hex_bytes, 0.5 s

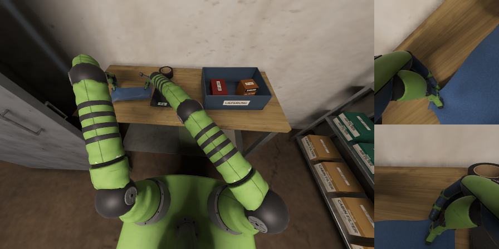R -306 620 765, -58 81 13, 12 -7 99, 25, tips 15 22 147, 23 61 144, 6 62 143. L -538 622 733, -11 99 -5, -16 -7 -98, 0, tips 13 -42 145, 19 -51 144, 5 -51 146. Camera 647, 0 83 56, 100 0 0

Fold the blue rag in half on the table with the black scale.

800800800800800800E598048647FB8007C47FF7FF7C4801800800800800800800FFF800800800800800800800800800
